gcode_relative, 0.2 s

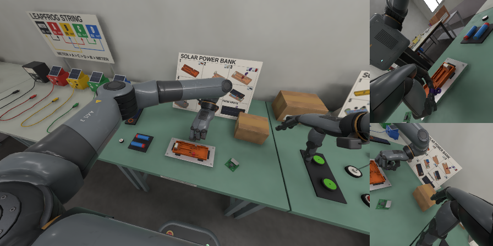R 436 -270 182, 0 0 -100, 94 34 0, 96, tips 17 -13 122, 29 106 123, 6 107 125, -18 107 121. L 480 34 50, -17 -7 -98, 95 -27 -14, 1, tips 16 -33 107, 25 -56 109, 6 -45 64, -14 -43 56. Base. Camera 128 17 531, 66 14 -74, 21 -98 0

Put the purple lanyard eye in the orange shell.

T2 G91 G1 X-9.9 Y2.8 Z0.4 A-0.2 B-0.1 C-8.0 S0.2
